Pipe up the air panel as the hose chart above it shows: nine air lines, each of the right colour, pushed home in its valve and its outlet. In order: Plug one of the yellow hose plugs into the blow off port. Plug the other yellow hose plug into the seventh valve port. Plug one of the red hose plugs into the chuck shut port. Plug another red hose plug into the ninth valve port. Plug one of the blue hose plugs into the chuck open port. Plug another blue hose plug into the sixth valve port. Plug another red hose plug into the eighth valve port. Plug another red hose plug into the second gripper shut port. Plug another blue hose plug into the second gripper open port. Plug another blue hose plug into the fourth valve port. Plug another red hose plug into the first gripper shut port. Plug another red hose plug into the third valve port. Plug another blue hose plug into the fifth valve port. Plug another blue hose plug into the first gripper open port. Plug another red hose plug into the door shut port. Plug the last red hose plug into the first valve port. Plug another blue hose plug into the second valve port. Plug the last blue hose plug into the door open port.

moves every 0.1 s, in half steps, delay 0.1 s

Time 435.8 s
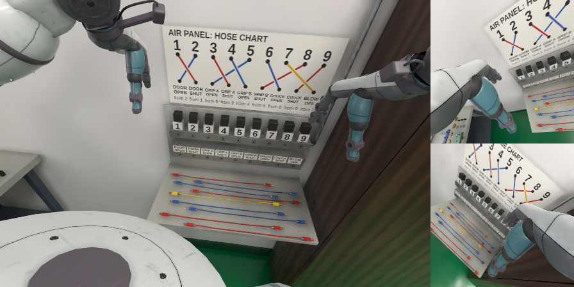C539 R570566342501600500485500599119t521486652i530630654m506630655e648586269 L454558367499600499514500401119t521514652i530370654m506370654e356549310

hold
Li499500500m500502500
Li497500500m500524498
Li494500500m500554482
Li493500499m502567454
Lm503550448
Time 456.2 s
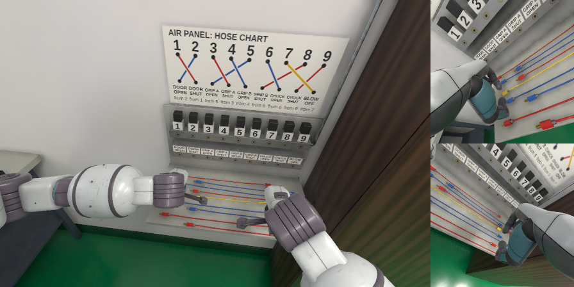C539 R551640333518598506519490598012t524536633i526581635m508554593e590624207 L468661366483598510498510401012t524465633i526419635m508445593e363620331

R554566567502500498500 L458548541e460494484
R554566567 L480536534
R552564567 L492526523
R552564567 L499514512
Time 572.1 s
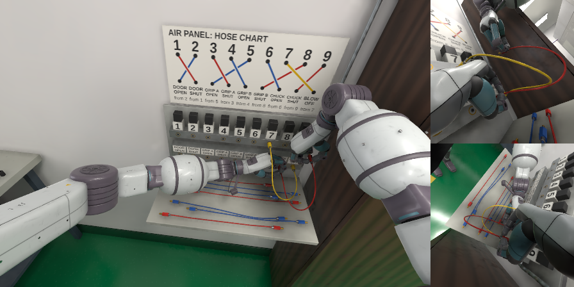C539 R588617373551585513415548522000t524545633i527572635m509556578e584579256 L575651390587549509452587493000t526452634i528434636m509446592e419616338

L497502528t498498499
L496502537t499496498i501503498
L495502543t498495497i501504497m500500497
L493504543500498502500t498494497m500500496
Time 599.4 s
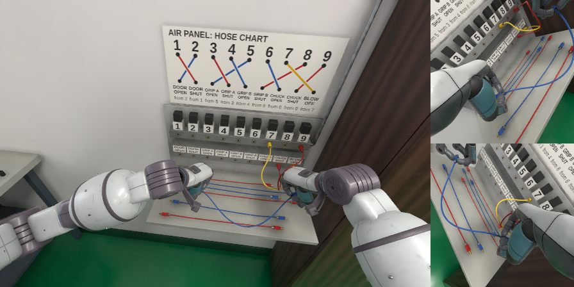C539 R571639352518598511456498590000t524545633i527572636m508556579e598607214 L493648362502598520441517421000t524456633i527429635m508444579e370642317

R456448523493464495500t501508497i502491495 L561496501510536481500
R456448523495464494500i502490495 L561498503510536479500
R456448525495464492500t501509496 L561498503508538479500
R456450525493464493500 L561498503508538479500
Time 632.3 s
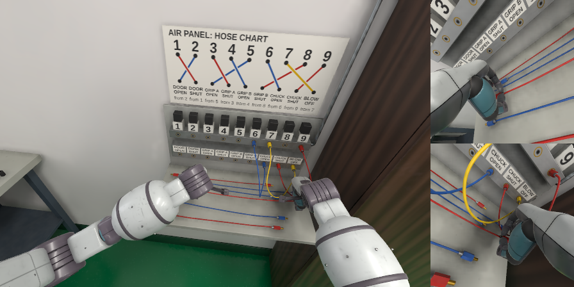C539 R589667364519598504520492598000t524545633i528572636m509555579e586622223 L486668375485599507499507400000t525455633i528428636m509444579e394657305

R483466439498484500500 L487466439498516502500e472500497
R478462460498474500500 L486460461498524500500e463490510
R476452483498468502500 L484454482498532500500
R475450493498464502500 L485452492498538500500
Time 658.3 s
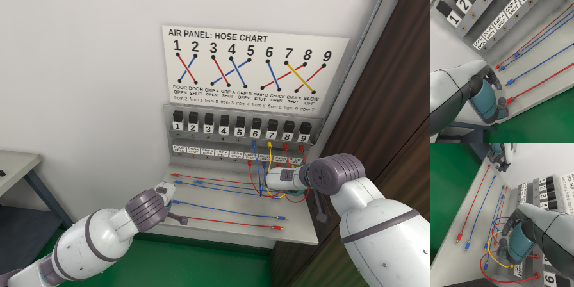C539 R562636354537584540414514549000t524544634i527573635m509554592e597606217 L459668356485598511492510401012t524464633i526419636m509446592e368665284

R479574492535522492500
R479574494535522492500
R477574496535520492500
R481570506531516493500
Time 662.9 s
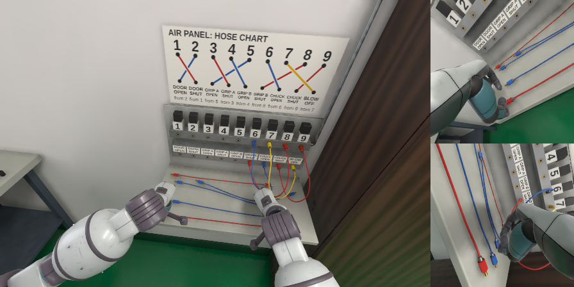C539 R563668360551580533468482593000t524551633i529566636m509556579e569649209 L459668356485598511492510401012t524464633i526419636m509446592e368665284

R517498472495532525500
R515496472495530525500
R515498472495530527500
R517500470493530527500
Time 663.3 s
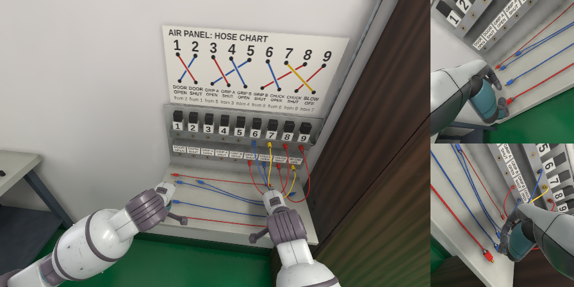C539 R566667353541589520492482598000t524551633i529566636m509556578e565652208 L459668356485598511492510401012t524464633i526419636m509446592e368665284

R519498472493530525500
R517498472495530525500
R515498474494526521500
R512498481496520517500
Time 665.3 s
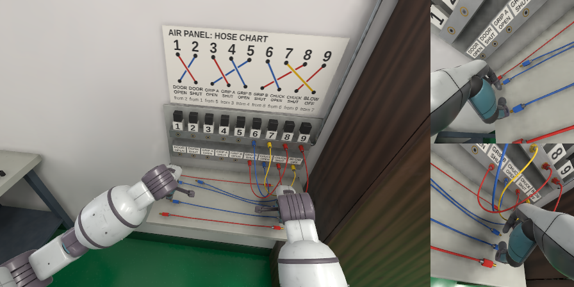C539 R572670358519598505527490596014t524534633i526582636m509555592e558653221 L462670381484598511492510401012t524464633i526419636m509446592e375660296

L504504536
Rt500501500
R502498500 L500498504
hold
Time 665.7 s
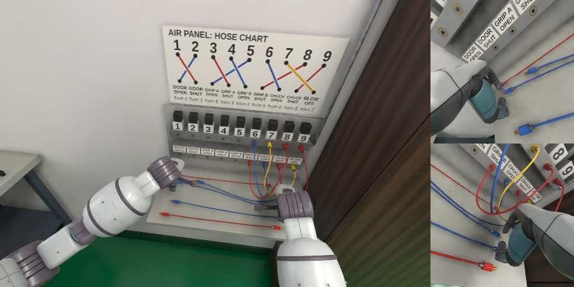C539 R572670359519598505527490596013t524535634i526582635m509555592e557653221 L463671390484598511492510401012t524464633i526419636m509446592e377658300

hold
Re516490496
Re543472491
Re563456489
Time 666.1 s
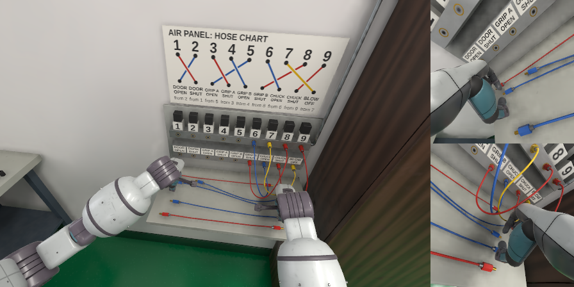C539 R572670359519598505527490596013t524535633i526581635m509555592e558652221 L463671390485598511492510401012t524464633i526419636m509446592e377658300

Re567446489
Re565442491
R500500500e564440493
Re560440495 L500502500
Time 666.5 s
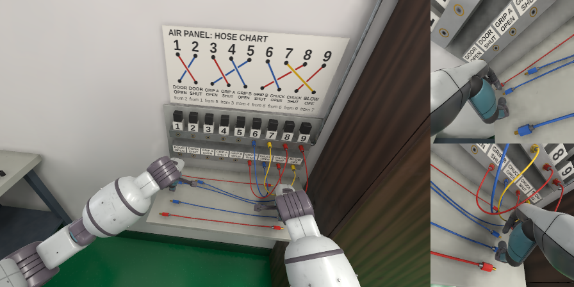C539 R572670359520598505527489596013t524535633i526581635m509555592e571642219 L463670390485598512492511401012t524464633i526419636m509446592e377658300

Re556438498
R500498500e550434501
Re547434503
Re543434505
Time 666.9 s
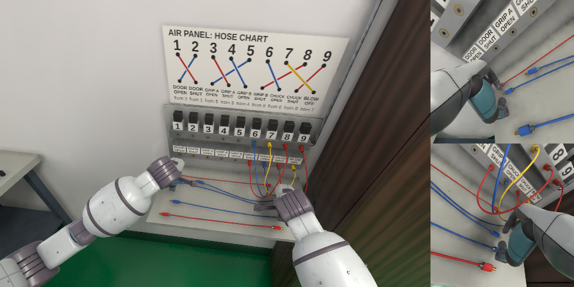C539 R572670359520598505527489596013t524535633i526581635m509555592e583629219 L463671390485598512492510401012t524464633i526419636m509446592e377658300

Re539434508
Re535434510
R502500498e525450507
hold
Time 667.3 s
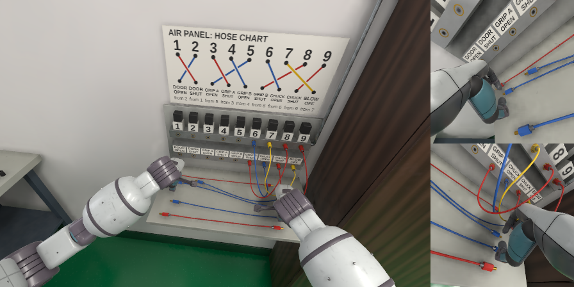C539 R572670359520598505527489596013t524535633i526581635m509555592e591616221 L463671390485598512492510401012t524464633i526419636m509446592e377658300

hold
hold
R500500502t500499500i500499500 Li500501500
R495504509498502500500t500503500i500496500 L507504505500502500500t500496500i501504500
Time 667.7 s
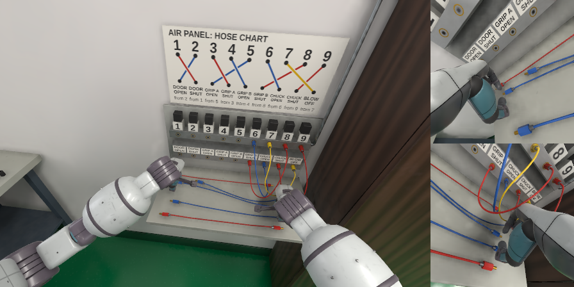C539 R572670359519598505527489596013t524535633i526581635m509555592e592613221 L463671390485598511492510401012t524464633i526419636m509446592e377658300

R490508517t500504500i500495500 L515510510498502500500t500498500i500502499
R483516528496504500500 L524518517496504500500t501496499i501504498m500500498
R480522534494504501500t500503500 L528522521494504501500t500499500i500502500m500500501
R485526528496504500500t500500499i500498499 L522526516t500502500i500501500m500500501
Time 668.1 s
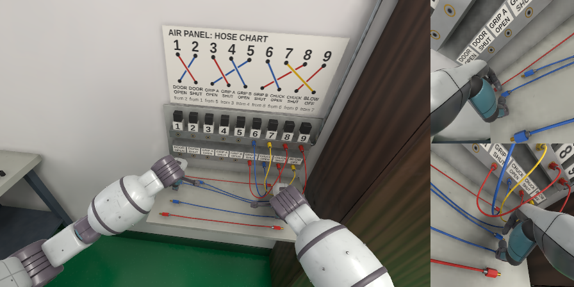C539 R570672362519598503529492595007t524539633i526577635m509555592e590614225 L467673392485598510490508401007t524461633i526422634m509446592e379658301

R492524515498502500500t500498500i500499500 L511524509498502500500t500499499i500503499m500500499
R496520502t500501500i500501500 L504520502t500499500i500501500m499500500
R498512498t500502499i500498499 L502512498t500498500i500502500
R500508498t500502500i500501500 L500508498t500496499i500504499m500500497
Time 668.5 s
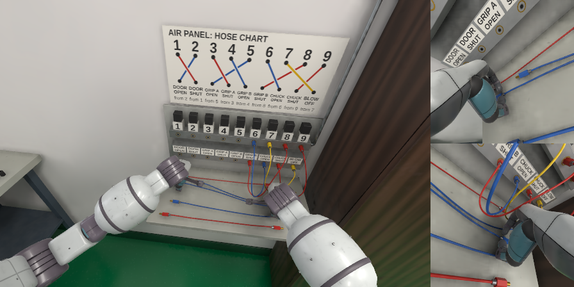C539 R568677365518598501530493595007t524539633i526576635m509555592e586617230 L469678394484598508489507401006t524461632i527424634m508446592e382658301

Lt500500501i500500501m500500501
Lt500500501i500498501
R500500502
hold
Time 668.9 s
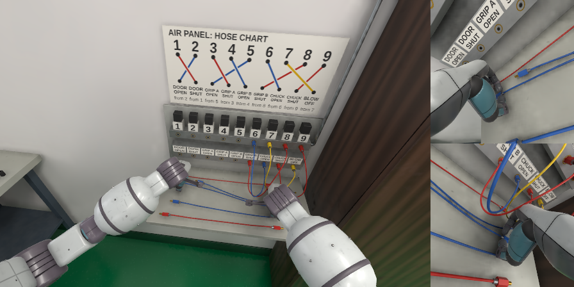C539 R568677365519598501530493595006t524540633i526577635m509555592e586617230 L469678394484598509489507401004t524459633i527424635m508446593e382658301

hold
Rt499500501
Rt499503500i500497500 Lt500497500i500503500
Rt500504500i501495500 Lt500495500i500505500
R502502500t500504500
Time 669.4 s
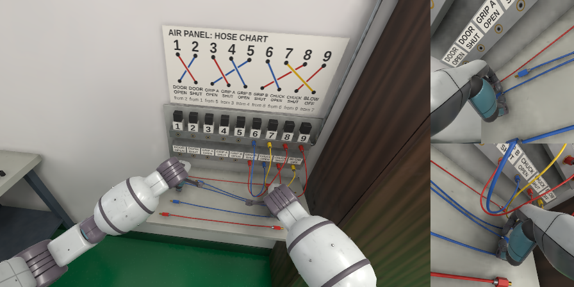C539 R568677365518598501530493595005t524540633i526576635m509555592e586617230 L469678394485598508489507401004t524459633i527424635m508446593e382659301

Rt500504500i500495500 Lt500501500i499500500
Rt500501499i500498499 L502502500t500499499i500502499m500500499
Rt501503498i501496498m500500498 Lm500500497
Ri501496498m500500496 Lt500497499i500503499m500500496
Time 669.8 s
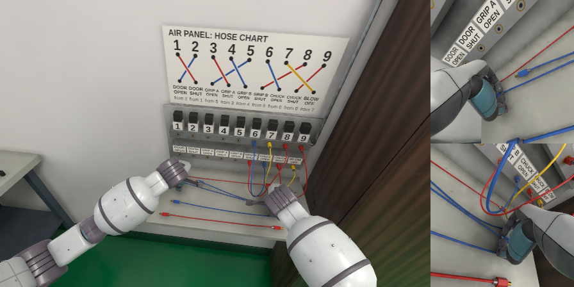C539 R568677365518598501530493595000t524543634i527573636m509555592e586617230 L469678394485598509489507401001t524457633i527426635m508446593e382659301

Lm500500496
Rm500500496 Lm500500497
R500500500 L500500500m500500497
R500496500 L500496502t501497499i501503499
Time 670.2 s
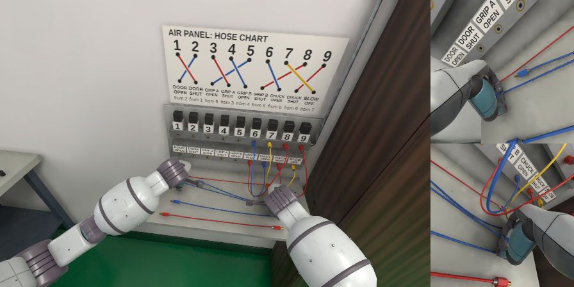C539 R568677365518598501530493595000t524543633i527572635m509555588e586617230 L469678394485598508489507401000t524456633i527427635m508446588e382659301

R500490500 L500488502
R500482500e506486501 L500480502m500500498
R502472500e508482503 L498472500i500503499m500500497
R502474500t500504498i500496498m500500498 L498476500t500497499m500500496
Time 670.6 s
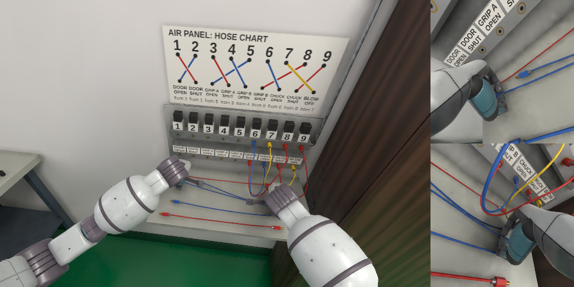C539 R568676365518598501530493595000t524543633i527572635m509555587e587616230 L469676394484598508489507401000t524456633i527427635m508446586e383658302

Rt500505498m500500497
Ri501495498m500500497 Lm500499497
Rt500506498m500500497 L500500500
Ri501494497
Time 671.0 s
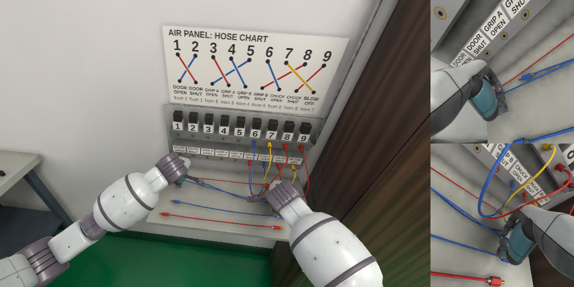C539 R568672365519598501530493595000t524543633i527572635m509555584e588614230 L469673394484598509489507401000t525456633i527428635m508446582e383658302

R500494496t501507497i501493497m500500498 L497494494t500496499i501504498m500499498
R498486486t501508497i501492496 L496488486
R497476468m500501498 L495478468
R494468446t501509496i502491495 L494470446e481504490
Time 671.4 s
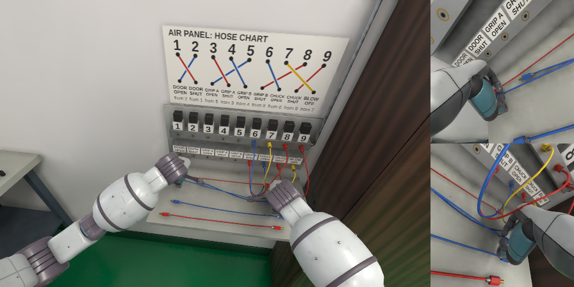C539 R568671364519598501530493595000t524544633i527571635m509555582e588614229 L469672393485598509489507401000t525455633i527427635m508444580e382658302

R492468424 L492468424
R490474409500500502500e536486428 L488474411t500496498i500506497
R490480407498496502500t501510496m500500498 L488482407498504502500t501495498i501507497
R491478415498492502500 L491478417498508502500t500494497
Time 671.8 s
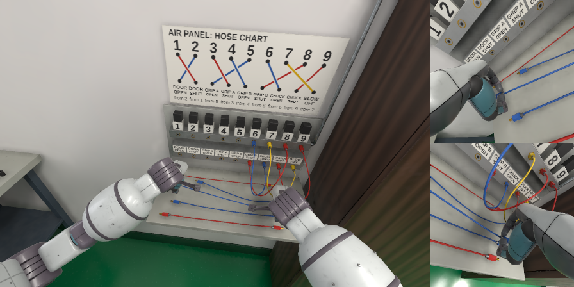C539 R566665350519598502530492595000t524544633i527571635m509556580e594612218 L467666379485598509489507401000t525455633i527427635m508444579e378660298

R491470437498484500500 L495468436498516502500t501493497i502508496
R491462459498474500500 L500462460498526500500t501492496i502509495
R492454479498466500500 L502456478498532500500t501491496
R493450489498462502500 L503450490498536500500i502510495e467472526
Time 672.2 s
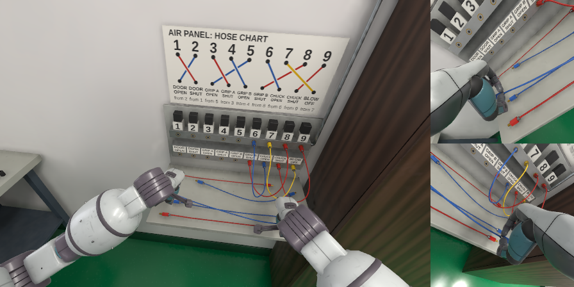C539 R564659337519598504519492598000t524544633i527572635m509556579e600608205 L466660365486598511478508403000t525455633i527428636m508444579e372661295

R487454495498460502500 L506452495498538500500
R482462500498460500500 L506456499500538500500
R470476505496460498500 L508470503500538498500
R461486510496460496500e505476524 L509476509500536498500
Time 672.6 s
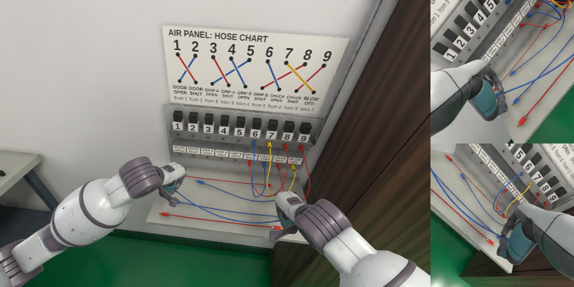C539 R562650335518598508492493599000t524544633i527572636m509556579e603600201 L467651364488598514453507412000t525455633i528428636m508444579e366655300

R453490515493462495500 L509480513500534498500
R449494516493462495500 L510482515500534498500
R449494516493460495500 L510484515500534496500
R451494515495460494500 L510484515500534496500
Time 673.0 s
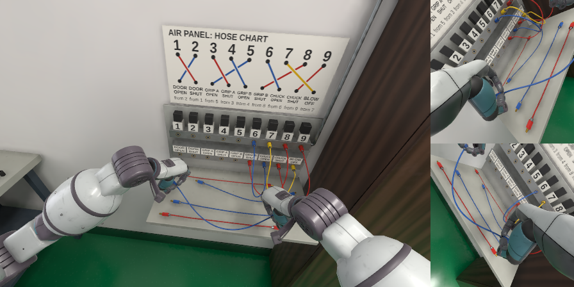C539 R553647338519598509465498594000t524545633i527572636m509556579e603596207 L469646366492598517433508426000t525455633i528428636m508444579e361650304

R449494516495462494500 L509484513500534496500
R449494516493462495500 L510484515502534496500
R449496516493462495500 L510486515502534496500
R451494515493462495500 L510486515502534498500
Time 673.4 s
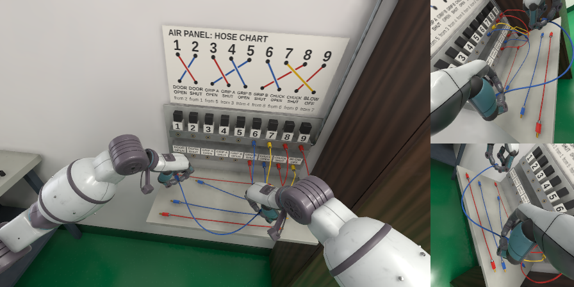C539 R542646341521597511440504580000t524545633i527572636m509556579e601595216 L471643368498598519418509444000t525455633i528428636m508444579e357646307

R451496515495462494500 L510484515500534498500
R451494515495462494500 L510484515500534498500
R451496513493462493500e480486555 L510484515500534496500
R451494513493460493500e478486557 L510484515500534496500
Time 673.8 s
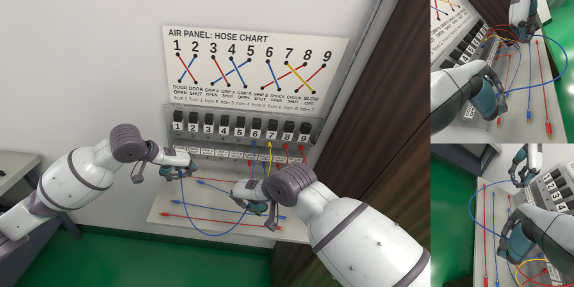C539 R533645344522597514421509561000t524545633i527572636m509556579e598594226 L473640371503598520407510465000t525455633i528428636m508444579e355641312

R451494515493462495500e476488557 L510484515500532496500
R452496517493462495500 L510486515502532498500
R459496529495468494500 L510486517502528498500
R471494545496474496500 L510488519500522498500
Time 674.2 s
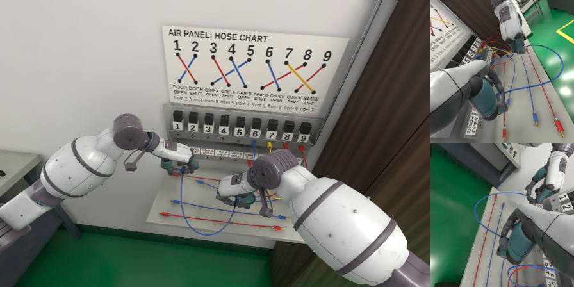C539 R522644348523596516408516536000t524545633i527572636m509556579e593591238 L476637374510598519401512488000t525455633i528428636m508444579e356637316

R485498564498484498500 L510494519498514498500
R499500585498492498500 L510498521
R509500598 L509500523500502500500t501493498i500509495m500500499
R511500603e443488571 L509502523t501496499i500506496
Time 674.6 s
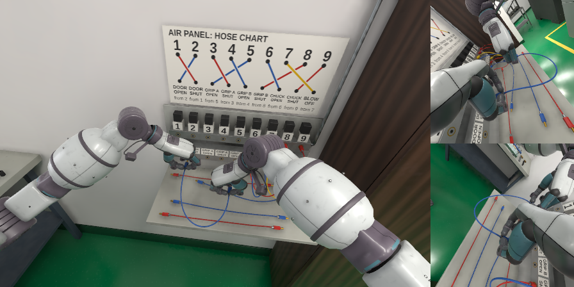C539 R519644360522596516404518523000t524545633i527572636m509556579e585591251 L478636378513598518401513499000t525455633i528428636m508444579e359634319

R511500603e441484569 L509500523t501497500i500505497
R513500601e437486569 L508500521t501497499
R514510591e437494563 L506500519
R519518580500502498500e438496555 L506498515
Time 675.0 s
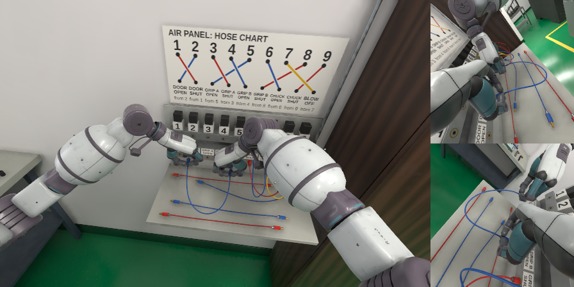C539 R521644381522596515404518522000t524545633i527572636m509556579e572588266 L480636382512598517401513500000t525455634i527428636m508444578e362633321

R523526564500502498500e443498545 L503496512
R527538545498502498500e452504535
R525540529498502498500
R520532518498502498500
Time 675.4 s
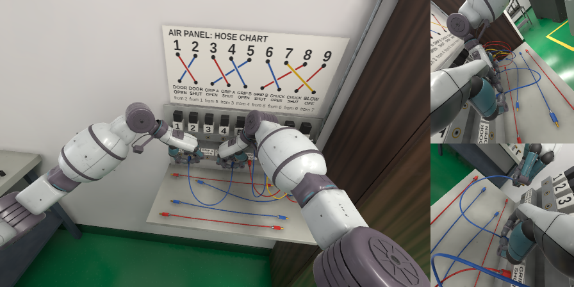C539 R525649395522597513404518523000t524545633i527572636m509556579e560588277 L480636385512598518401513499000t525455634i527428636m508444578e364633322

R513516511
hold
hold
hold
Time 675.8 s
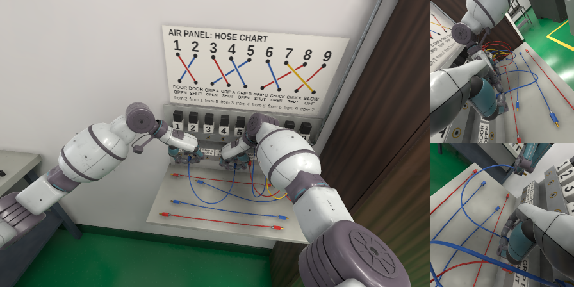C539 R528654397522597512405519523000t524545633i527572636m509556579e556589279 L480636385512598518401513499000t525455634i527428636m508444578e364633322

hold
hold
R496498504
R493496509
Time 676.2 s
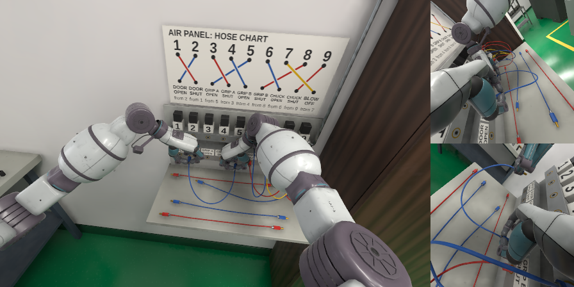C539 R528654397523597512405519523000t524545633i527572636m509556579e556589279 L480636385513598518401513499000t525455634i527428636m508444578e364633322

R493496511 L500500500
R497498508
hold
hold
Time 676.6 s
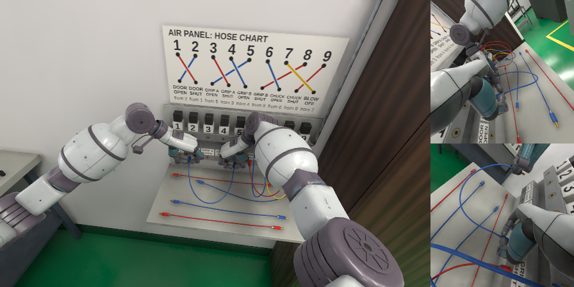C539 R527653399523597512405519523000t525544633i527571635m509556579e554589280 L480636385513598518401513499000t525455634i527428636m508444578e364633322

R502498504
R500496504
R500492504
hold
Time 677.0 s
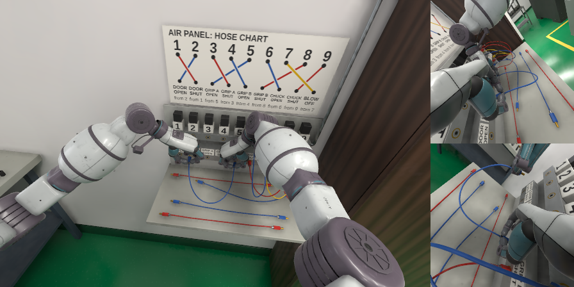C539 R527653399523597512405519523000t525545633i528572636m509556579e554589280 L481636385513598518401513499000t525455634i527428636m508444578e364633322

R500498504
R498506502
R498508500
R498508500
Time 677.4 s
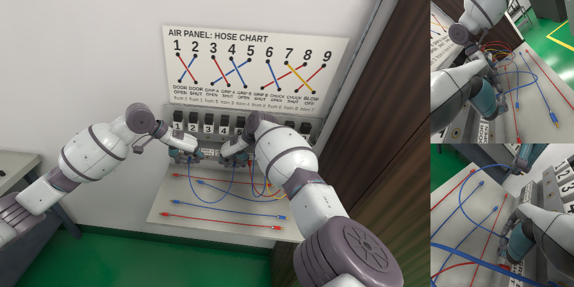C539 R527653399523597512405519523000t525544633i527571635m509556579e554588281 L481636385512598518401513499000t525455634i527428636m508444578e364633322

R500510500
R500508502
R500502502
R498496502
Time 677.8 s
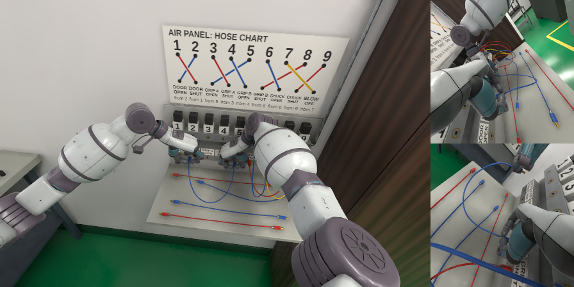C539 R527654399522597512405519523000t525545633i527571635m509556579e553589281 L481636385512598518401513499000t525455634i527428636m508444578e364633322

R500492502
R500492502
hold
hold
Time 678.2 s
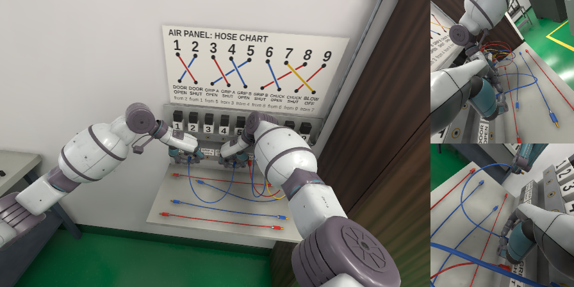C539 R527653399523597512405519523000t525544633i528571635m509556579e553589281 L481636385513598518401513499000t526455634i527428636m508444578e364633322

hold
R500500504
R501500506
hold
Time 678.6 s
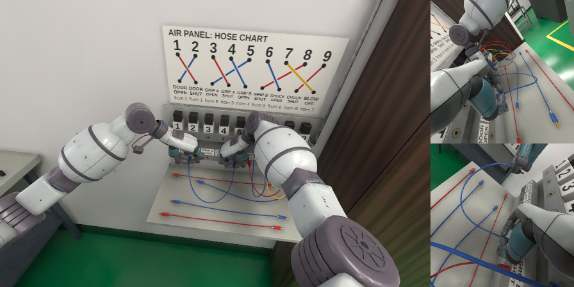C539 R527653400522597512405519523000t525545633i528571635m509556579e553589281 L481636385513598518401513499000t526455634i527428636m508444578e364633322

hold
Lt499496498
hold
R500502502498500500500
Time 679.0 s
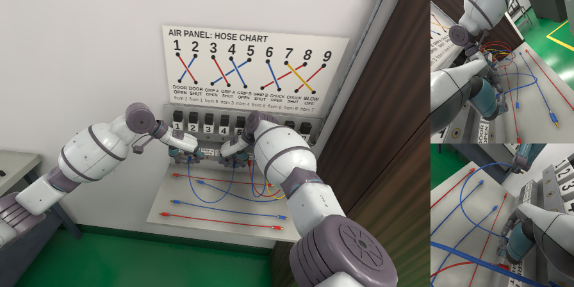C539 R527653400522597512405519523000t525545633i528571635m509556578e552589281 L481636385513598518401513499000t525455633i527428636m508444578e364633322

hold
hold
hold
R500498504504498500500t500514492i502487493m500500501
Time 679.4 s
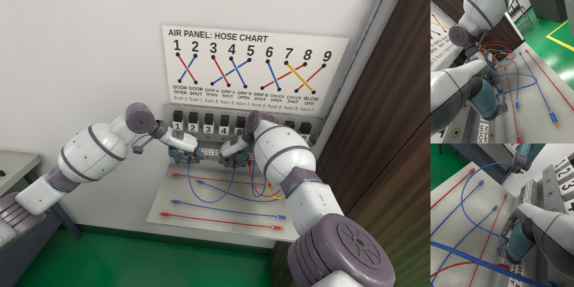C539 R527653400522597512405519523000t525545633i527571635m509556578e551588282 L480636385513598518401513499000t525455633i527428636m508444578e364633322

R501496506508498499500t501516491i503485492
R501492508512498499500t501517490i503484491
R499488508516496498500
R497490508522496498500t500518490m500500499
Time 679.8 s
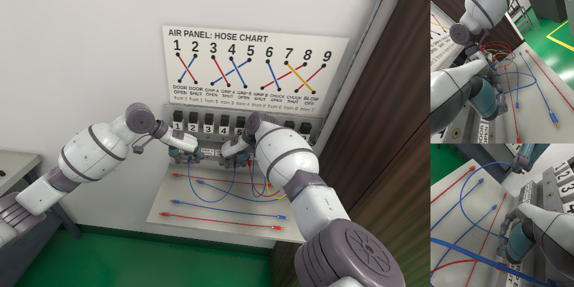C539 R528652401523596518404519523000t526544634i532570635m509556579e554589280 L481636385513598518401513500000t525455633i527428636m508444578e364633322

R497490510522496500500
R497492508514498500500
hold
hold
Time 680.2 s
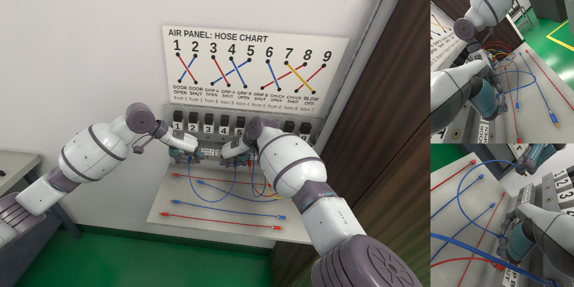C539 R528651402524593529404517523000t525545634i532570636m509556578e561592275 L481635385513598518401513500000t525455633i527428636m508444578e364633322

hold
hold
hold
hold
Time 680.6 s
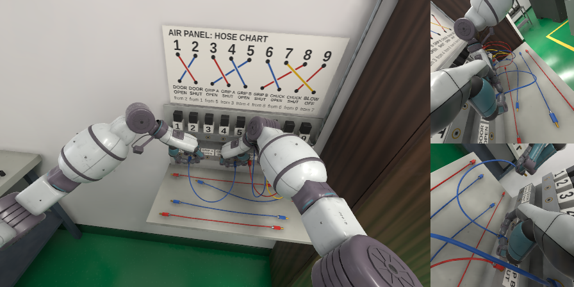C539 R528651402523593529404517523000t525544634i532570636m509555578e561592275 L481636385513598518401513499000t525455633i527428636m508444578e364633322

hold
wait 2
R494500505504498500500t502518490e502494500
R494504503506498499500e508500495
R494502505508498499500e509504491
